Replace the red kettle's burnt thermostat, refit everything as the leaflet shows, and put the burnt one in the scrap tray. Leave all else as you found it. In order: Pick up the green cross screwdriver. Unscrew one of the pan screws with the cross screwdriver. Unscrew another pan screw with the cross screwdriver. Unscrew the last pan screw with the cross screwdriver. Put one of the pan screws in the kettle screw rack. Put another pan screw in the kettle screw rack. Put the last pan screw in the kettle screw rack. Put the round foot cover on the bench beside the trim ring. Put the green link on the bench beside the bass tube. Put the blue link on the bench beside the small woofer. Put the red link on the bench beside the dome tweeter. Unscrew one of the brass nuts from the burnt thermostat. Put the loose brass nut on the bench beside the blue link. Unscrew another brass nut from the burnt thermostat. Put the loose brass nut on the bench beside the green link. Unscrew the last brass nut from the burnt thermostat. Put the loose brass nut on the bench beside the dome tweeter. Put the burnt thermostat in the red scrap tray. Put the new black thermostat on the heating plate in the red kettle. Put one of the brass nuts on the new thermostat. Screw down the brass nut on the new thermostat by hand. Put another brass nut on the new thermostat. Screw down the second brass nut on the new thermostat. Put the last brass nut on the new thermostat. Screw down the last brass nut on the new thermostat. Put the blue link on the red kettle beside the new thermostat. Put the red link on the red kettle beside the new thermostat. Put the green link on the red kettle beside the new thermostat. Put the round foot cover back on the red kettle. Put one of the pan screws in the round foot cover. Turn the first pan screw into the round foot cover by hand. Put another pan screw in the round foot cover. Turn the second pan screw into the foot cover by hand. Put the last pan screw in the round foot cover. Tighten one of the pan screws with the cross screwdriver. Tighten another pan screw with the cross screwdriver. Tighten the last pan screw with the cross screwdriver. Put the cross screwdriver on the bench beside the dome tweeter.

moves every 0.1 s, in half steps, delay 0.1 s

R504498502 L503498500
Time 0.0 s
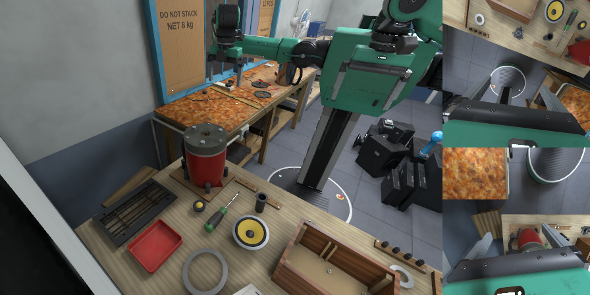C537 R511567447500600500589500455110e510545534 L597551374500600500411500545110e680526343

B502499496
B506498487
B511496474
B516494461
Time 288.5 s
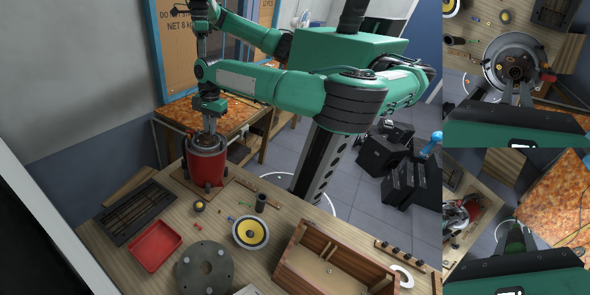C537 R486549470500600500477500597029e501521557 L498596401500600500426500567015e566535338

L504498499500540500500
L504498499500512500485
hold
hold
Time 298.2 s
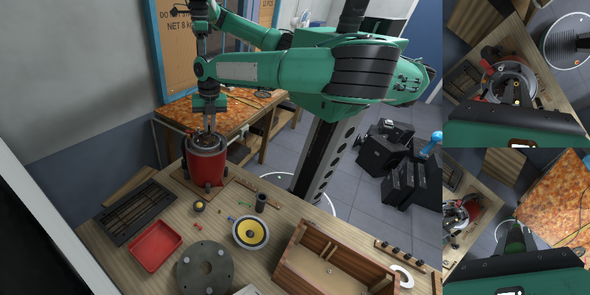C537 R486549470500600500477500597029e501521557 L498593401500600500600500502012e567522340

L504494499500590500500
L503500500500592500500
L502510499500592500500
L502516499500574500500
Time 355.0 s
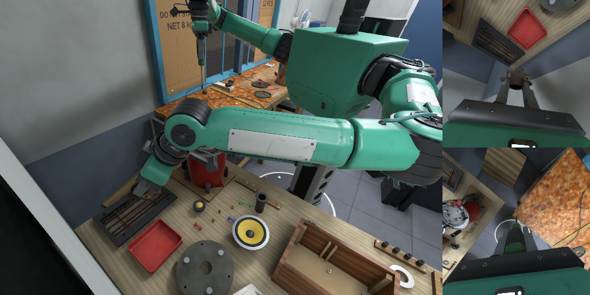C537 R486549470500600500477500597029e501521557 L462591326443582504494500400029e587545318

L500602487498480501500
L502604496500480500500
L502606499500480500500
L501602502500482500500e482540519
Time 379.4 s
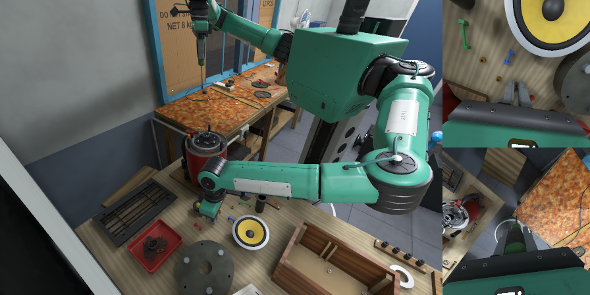C537 R486549470500600500477500597029e501521557 L504646346500600500464500407009e590563318

L502436499
L501418502500496500500
L501404504500470500500
L502398509500444500500e501448494
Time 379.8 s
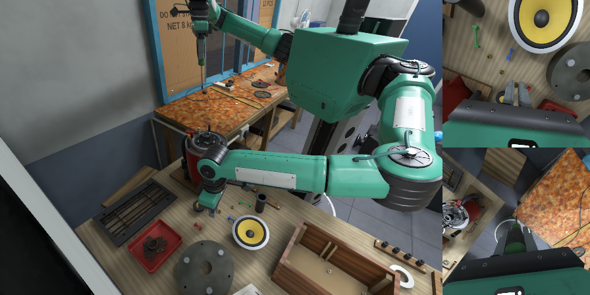C537 R486549470500600500477500597029e501521557 L504631346500600500468500405009e591555315

L502392512500432500500
L501392517502430499500
L503396520502430499500
L505400522500430500500
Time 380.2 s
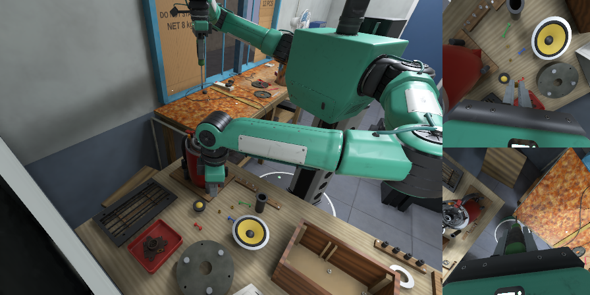C537 R486549470500600500477500597029e501521557 L504608349500600500519500402009e591544315

L502404529500430500500
L501414543502430499500
L501440568500432500500
L503466590500430500500
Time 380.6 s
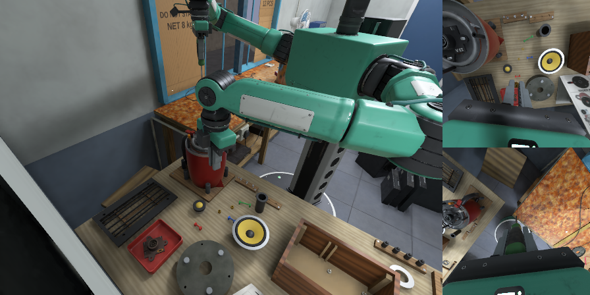C537 R486549470500600501477500597029e501521557 L504588357499600500566501425009e588536318

L500486600500430500500
L497494599502430499500
L498500594502430499500e454490539
L501504584500430500500e460488537
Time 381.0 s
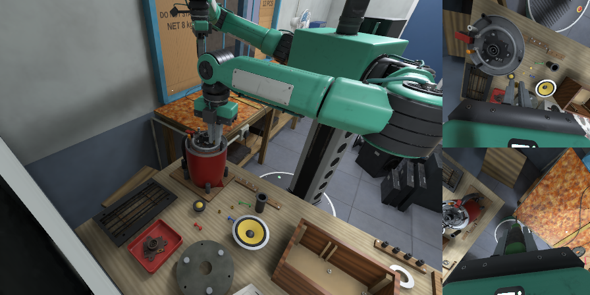C537 R486549470500600500477500597029e501521557 L504586379500600500595500469009e578533325

L502518554501430502500
L502532524501430502500
L502530503500430500500
L503522498500434500500
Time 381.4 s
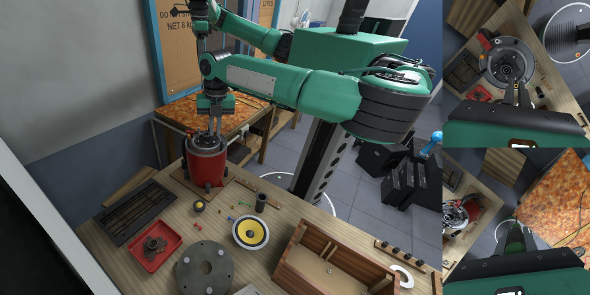C537 R486550470500600500477500597029e501521557 L503591389500600500598500521009e575533329

L503510498501458502500
hold
hold
hold
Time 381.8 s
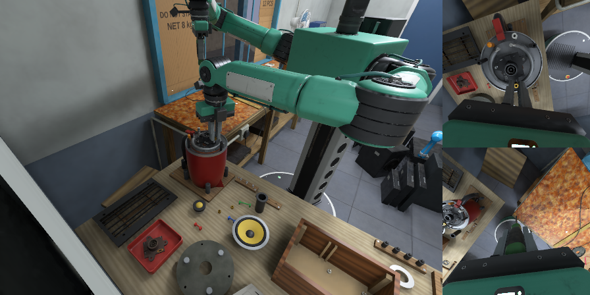C537 R486549470500600500477500597029e501521557 L503593389499600500589501545009e575534328

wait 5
L503500500
L501502502
L501506502
L500508500
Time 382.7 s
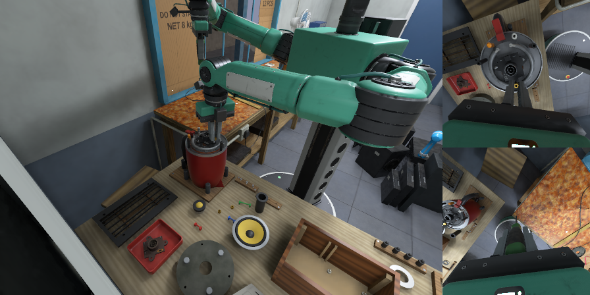C537 R486549470500600500477500597029e501521557 L503593389499600500589501545009e575534329

L503508500
L504508499
L504508499
L504498499500500500500
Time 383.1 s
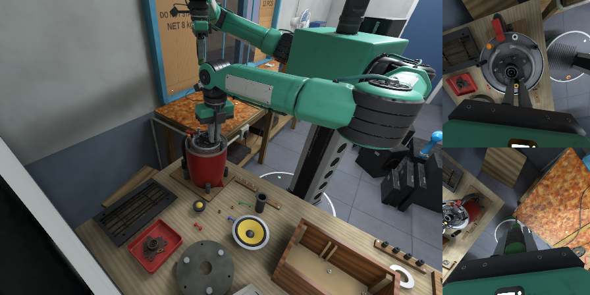C537 R485550470500600500477500597029e501521557 L503595389499600500589501545009e574535329

hold
hold
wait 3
L506498501500546497500
L506500501499592498500
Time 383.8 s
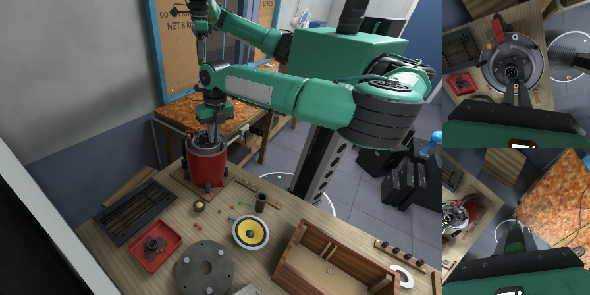C537 R486549470500600500477500597029e501521557 L503595389499600500591501541009e574535329

L504500499500606500500
L506500498500608500500
L504500499500610500500
L504500499499608498500
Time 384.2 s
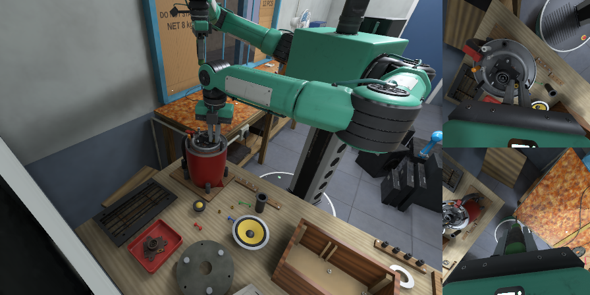C537 R486549470500600500477500597029e501521557 L503595389499600500593501463009e574537328

L503500498500610500500
L503500498500608500500
L503500498500608500500
L502500499500608500500
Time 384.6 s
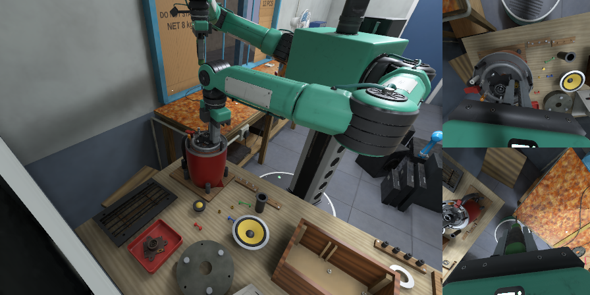C537 R486549470500600500477500597029e501521557 L503595389500600500535500406009e574539328

L502500499500608500500e500502500
L502500499501608502500
L502500499500608500500
L503500500500608500500
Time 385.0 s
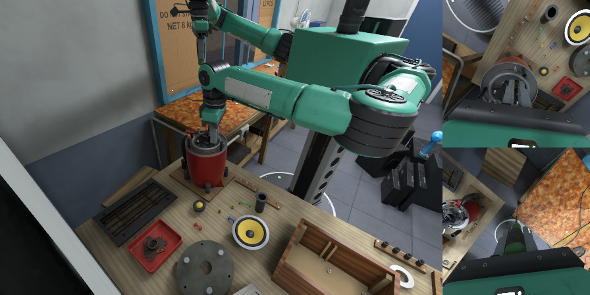C537 R486549470500600500477500597029e501521557 L503595388500600500456500410009e574540328

L503500500500608500500
L503500500501608502500
L504500502501610502500
L504500502500608500500
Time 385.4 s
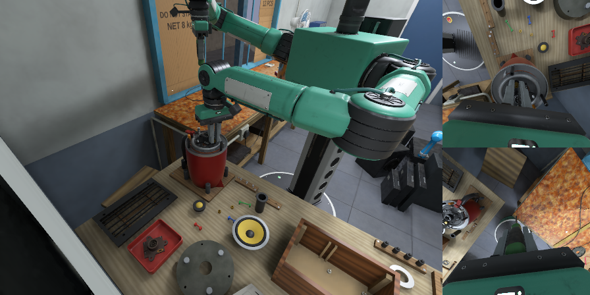C537 R486550470500600500477500597029e501521557 L503595388500600500404500471009e574541328

L502500503500608500500
L502500503500600500500
L504500502500562500500
L504500502502522499500
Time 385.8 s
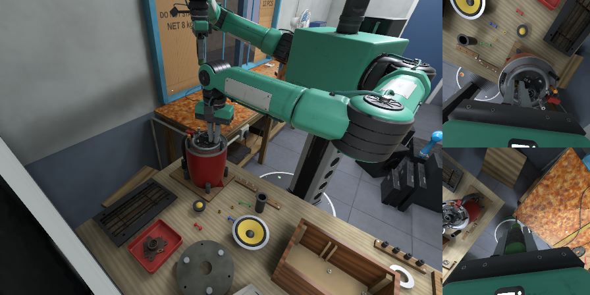C537 R486549470500600500477500597029e501521557 L503595388499600500411500545009e574542328

hold
L504500502500500500500
hold
L504500502500500500514
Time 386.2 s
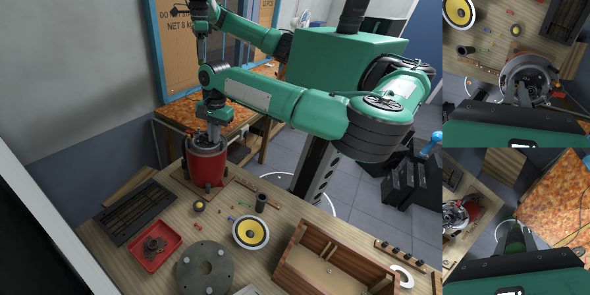C537 R486549470500600500477500597029e501521557 L503595388500600500413500549009e574542328

L504500502502500499503
L503496500
L500486500e498486504
Re498502497 L502478499500492500500e498482504
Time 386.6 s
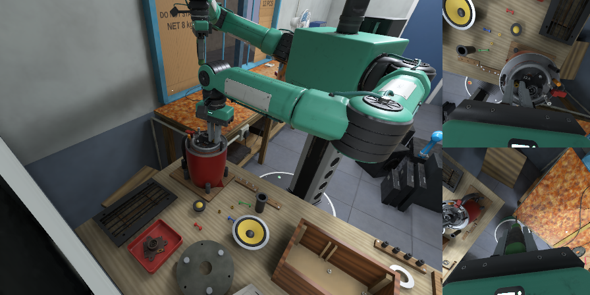C537 R486549470500600500477500597029e501522557 L503595389500600500413500549012e574540328

L502476499498456501500
L502482499498420501503
L503494498500404500500
L502496499501400502500
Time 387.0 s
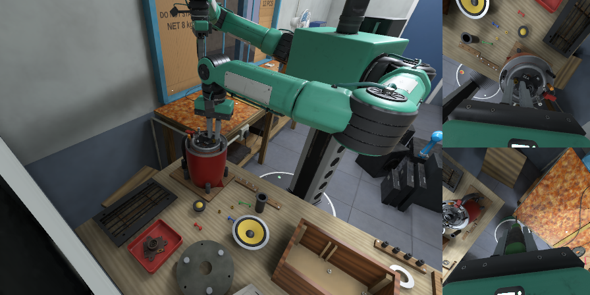C537 R486549470500600500477500597029e501521557 L502591389500600499401500510015e574538329

L503498498501400502500
L504498499500400500500
L504496499500400500500
L502496499500400500500
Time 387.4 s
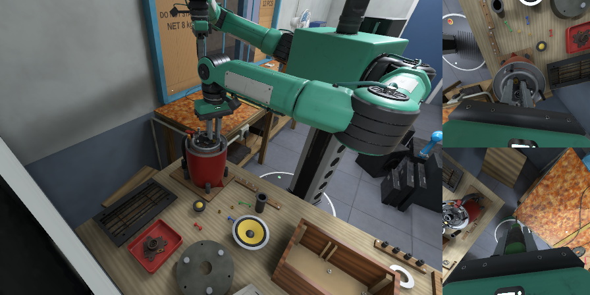C537 R486549470500600500477500597029e501521557 L503591388500600500421500438015e574537329

L502498499500400500500e498490504
L503500500500400500500
L503498500501400502500
L503498500501400502500
